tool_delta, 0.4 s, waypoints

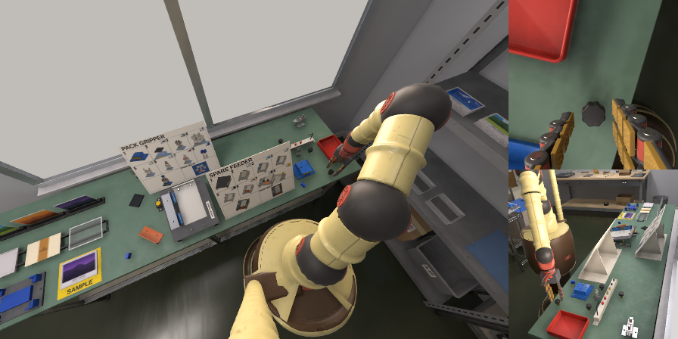R 448 895 484, 0 100 0, 64 0 -76, 44. Base. Camera 956, 0 88 47, 100 0 0

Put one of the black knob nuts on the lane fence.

R501501516 B500500500
